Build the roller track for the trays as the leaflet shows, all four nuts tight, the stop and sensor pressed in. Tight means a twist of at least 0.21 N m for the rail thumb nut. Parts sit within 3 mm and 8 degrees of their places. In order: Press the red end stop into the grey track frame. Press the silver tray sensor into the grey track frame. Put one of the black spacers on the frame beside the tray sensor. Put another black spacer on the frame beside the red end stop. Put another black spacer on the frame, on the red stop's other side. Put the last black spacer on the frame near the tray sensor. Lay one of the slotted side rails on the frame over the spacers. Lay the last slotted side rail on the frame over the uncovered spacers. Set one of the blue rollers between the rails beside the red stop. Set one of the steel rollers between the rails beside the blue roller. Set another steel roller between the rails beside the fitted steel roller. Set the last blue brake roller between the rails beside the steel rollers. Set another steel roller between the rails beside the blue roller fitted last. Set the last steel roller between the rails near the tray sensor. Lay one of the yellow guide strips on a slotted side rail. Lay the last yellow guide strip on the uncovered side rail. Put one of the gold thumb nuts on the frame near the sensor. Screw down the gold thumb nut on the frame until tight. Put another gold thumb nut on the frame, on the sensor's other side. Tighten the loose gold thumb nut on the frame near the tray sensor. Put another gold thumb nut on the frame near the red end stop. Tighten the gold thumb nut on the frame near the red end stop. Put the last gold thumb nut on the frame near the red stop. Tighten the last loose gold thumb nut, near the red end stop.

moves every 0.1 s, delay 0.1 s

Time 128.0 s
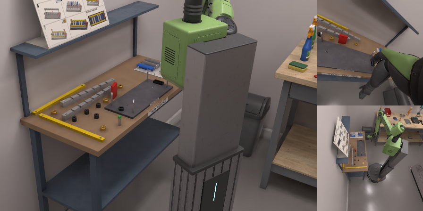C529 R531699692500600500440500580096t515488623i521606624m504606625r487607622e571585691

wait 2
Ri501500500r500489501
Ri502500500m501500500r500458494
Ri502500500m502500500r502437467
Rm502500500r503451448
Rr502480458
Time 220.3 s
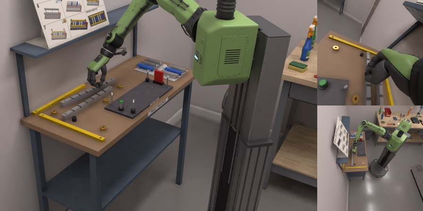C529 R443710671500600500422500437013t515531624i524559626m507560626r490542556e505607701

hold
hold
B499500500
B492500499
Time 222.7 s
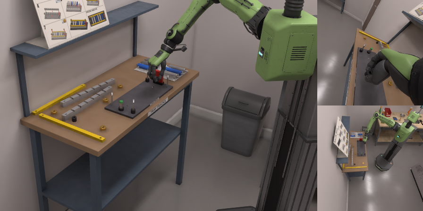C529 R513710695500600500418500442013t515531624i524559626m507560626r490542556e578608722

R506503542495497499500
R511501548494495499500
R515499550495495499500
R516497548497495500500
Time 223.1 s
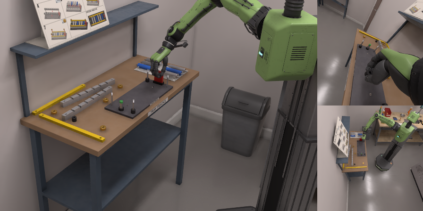C529 R517711713500600492422495438013t515531624i524559626m507560626r490542556e585614726

R516497541500495501500
R514499533501496501500
R511503523502498501500
R508507514503500501500
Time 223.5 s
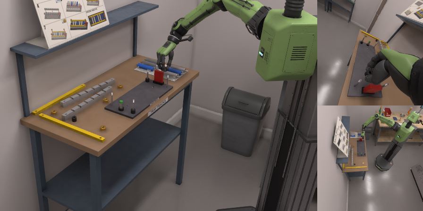C529 R524710730499600491426493433013t515531624i524559626m507560626r490542556e590618727

R504508506503501501500
R501506501502502500500
R500503500
R500501500501500500500
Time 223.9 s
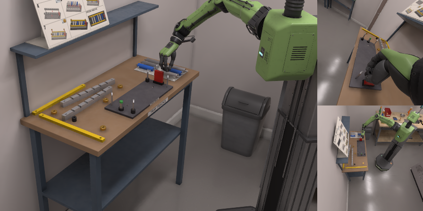C529 R526713732499600494425495434013t515531624i524559626m507560626r490542556e591619728

hold
hold
hold
R501502492499501499500
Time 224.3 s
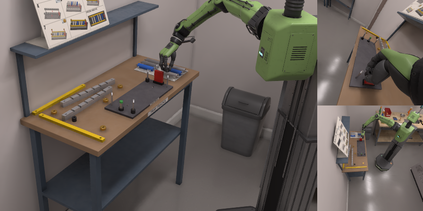C529 R526713732499600495425496434013t515531624i524559626m507560626r490542556e590619728

R502505486498502498500
R502506488499502498500
R502507493501502499500
R501507496501503500500
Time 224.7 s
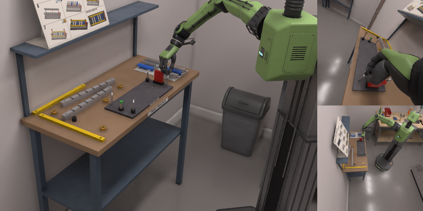C529 R527716728501600494423497436013t515531624i524559626m507560626r490542556e590619728

R501506498501503501500
R500504499501502501500
R500503500501502501500
hold
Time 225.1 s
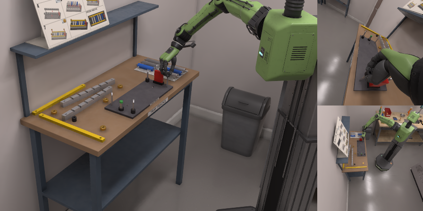C529 R527718727499600495421497439013t515531624i524559626m507560626r490542556e592620728

hold
R500500499
hold
hold
R500504500e499504500
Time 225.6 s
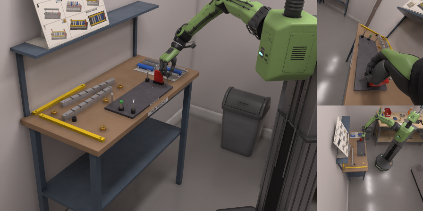C529 R527718727499600495421497439013t515531624i524559626m507560626r490542556e592620728

R500513500e499512500
R500521500e499520500
R499526500e500523500
R499527500e500523500
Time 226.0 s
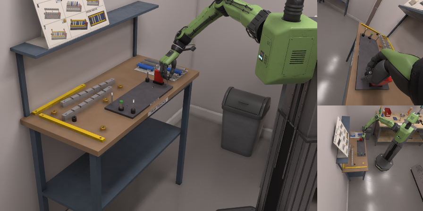C529 R527725727499600496421497439013t515531624i524559626m507560626r490542556e592628728

R499525500e500522500
R499520500t502510497i499496498m499494497r500501500e499521500
R499512500e498514499
hold
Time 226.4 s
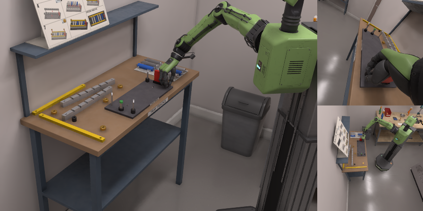C529 R527735727499600496421497439013t516531624i524559625m506559625r490543556e592637728

hold
hold
hold
Rt500508498i499496499m500497499
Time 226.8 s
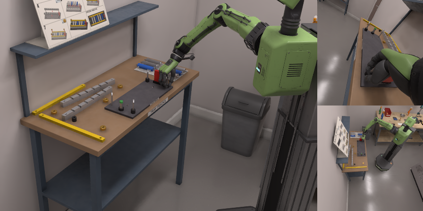C529 R527735727499600496421497439013t517531624i524559625m506559625r490543556e592636728

Rt500503500i500499500m500499500
Rt500499500i500501500m500501500
Rt500498500i500502500m500502500
Rt500497500i500503500m500503500
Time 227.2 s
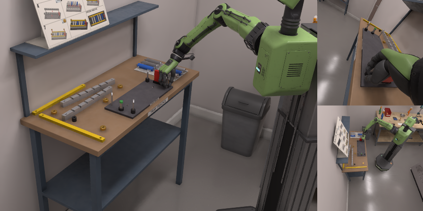C529 R527735727499600496421497439015t516529624i524560625m506560625r490543556e592636728

Rt500496500i500504500m500504500
Rt499494500i500508500m500509500r500498504
Rt499496500r500499505
Ri500505500r500499506
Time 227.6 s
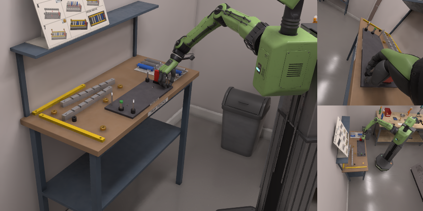C529 R527735727499600495421497439028t516524624i524567625m506567625r490542558e592637728

Rr500499506
R500498500500499500500
R500491500498496499500r500499503
R501482500495492498500
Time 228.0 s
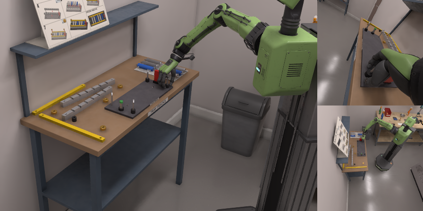C529 R527734727500600495421496438032t515523624i524570625m506570625r490541565e591636728

R506479495491489498500
R511480488488487498500
R512482479487487499500
R507484470489489499500t500499500i499502500m501502500
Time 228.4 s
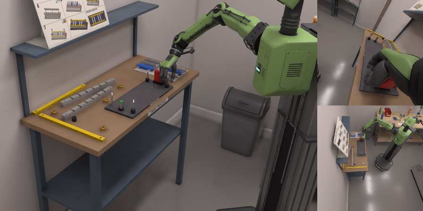C529 R530726723503598481433488427032t515523624i524570625m506570625r490540566e590635728

R494489460
R481493454501499499500
R474497452506503500500
R474498452507507502500
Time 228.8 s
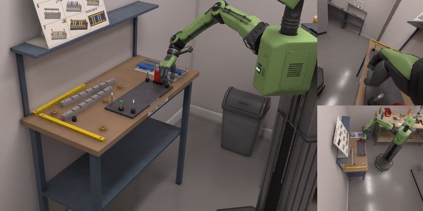C529 R525722706506597477438485423035t515522624i523572625m507572625r490540566e585630725

R479497450506510504500
R485494449505511506500
R491490449504509507500
R496486452504507507500
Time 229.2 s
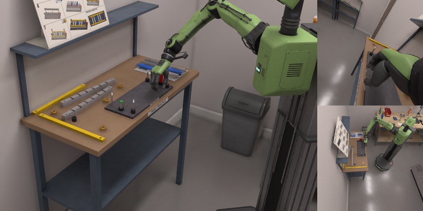C529 R515720686498599486429489431035t515522624i523572625m507572625r490540566e581623723

R499485461503505506500
R501487471502503505500
R502492485501501503500
hold
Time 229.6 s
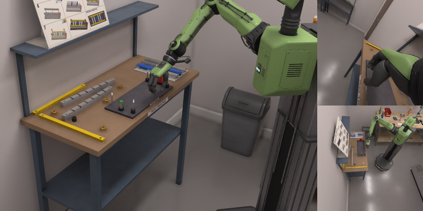C529 R514715671490599491425487435035t515522624i523572625m507572625r490540566e579619721

hold
hold
hold
hold
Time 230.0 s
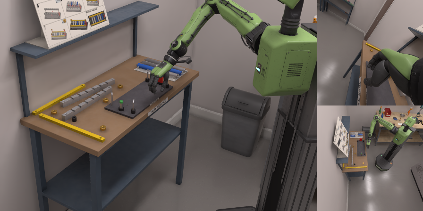C529 R514714670490599491426486435035t515522624i523572625m507572625r490540566e579619721

R500502499
R500508500e500508500
R499514500e500514500
R499515500e500515500
R499509499e500509500
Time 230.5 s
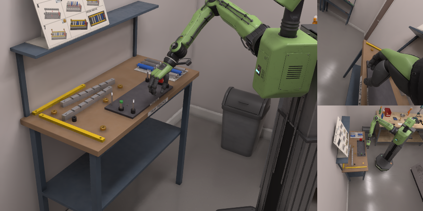C529 R514718671490599491425486435035t515522624i523572625m507572625r490540566e579624721

hold
hold
R501500500
hold
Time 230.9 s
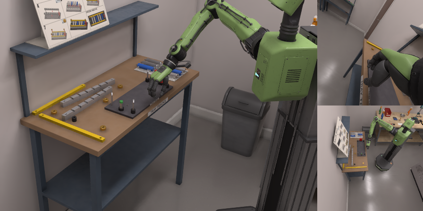C529 R514720670490599491426486435035t515522624i523572625m507572625r490540566e579625721

hold
B500500505
B500500517
B500500534
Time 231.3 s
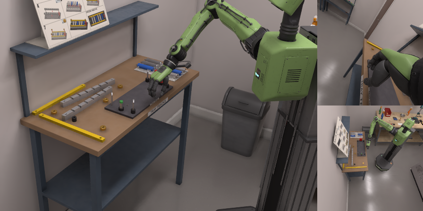C529 R514720669490599491426486434035t515522624i523572625m507572625r490540566e577625720

B500500549
R499499498 B500500561
R500499498 B500500568
B500500570
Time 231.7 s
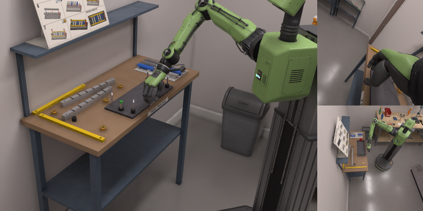C529 R506720649491599489437486423035t515522624i523572625m507572625r490540566e559625707

B500500566
B500500558
B500500546
B500500532
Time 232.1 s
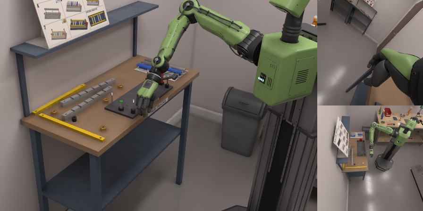C529 R501720622494599488453486413035t515522624i523572625m507572625r490540566e543625691

B500500515
R500500502 B503500503
B509500499
B516500499
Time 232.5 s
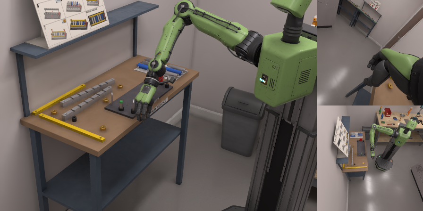C529 R500720616494599487456486411035t515522624i523572625m507572625r490540566e540625687

B523500500
B530500500
B537500500
B543500500
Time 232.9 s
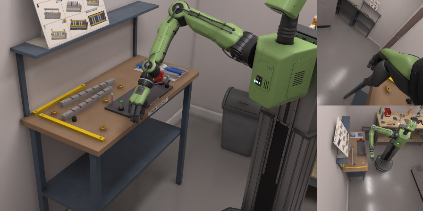C529 R491720610494599487456486411035t515522624i523572625m507572625r490540566e529625681

B548500500
B554500500
B558500500
B563500500
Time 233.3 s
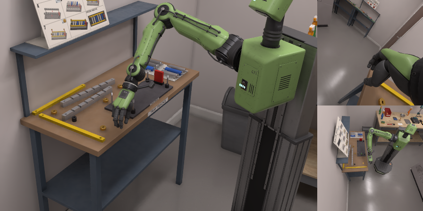C529 R473720599494599487456486411035t515522624i523572625m507572625r490540566e511625668

B566500500
B569500500
B571500500
B573500500
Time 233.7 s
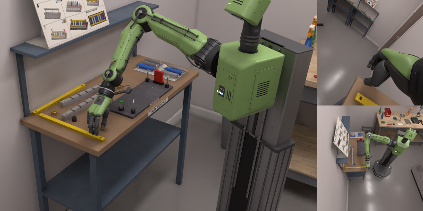C529 R449720583494599487456486411035t515522624i523572625m507572625r490540566e486625652

B573500500
B573500500
B573500499
B572500499
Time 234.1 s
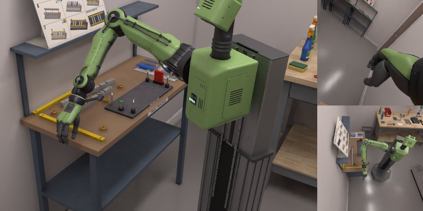C529 R422720565494599487456486411035t515522624i523572625m507572625r490540566e460625635

B569500500
B566500500
B562500500
B558500500
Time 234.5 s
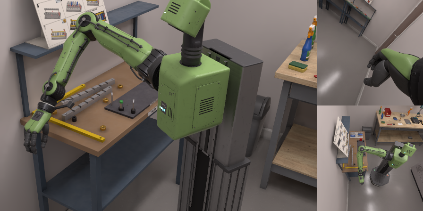C529 R397720549494599488456486411035t515522624i523572625m507572625r490540566e436625619

B553500500
B548500500
B542500500
B536500499
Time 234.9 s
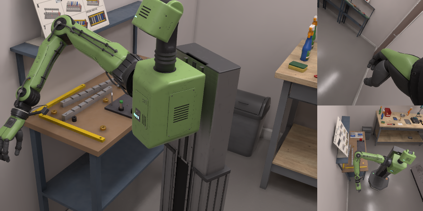C529 R379720537494599488456486411035t515522624i523572625m507572625r490540566e418625608

B529500499
B522500500
B515500500
B508500500
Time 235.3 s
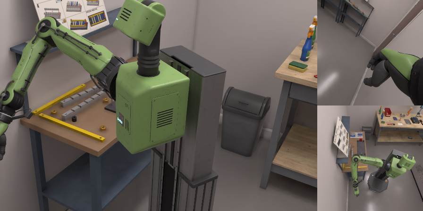C529 R369720531494599488456486411035t515522624i523572625m507572625r490540566e410625602

B503500497
B500500488
B500500475
B500500462
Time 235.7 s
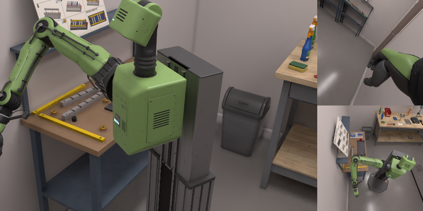C529 R368720533494599488454486412035t515522624i523572625m507572625r490540566e412625605

R500500501 B500500451
R500500501500501500500 B500500441
R501500501 B500500434
B500500428
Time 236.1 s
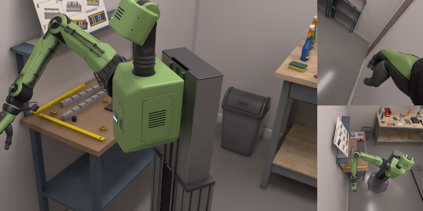C529 R372720555492599489440486421035t515522624i523572625m507572625r490540566e427625621

B500500424
R500500500 B500500423
B500500424
B500500427
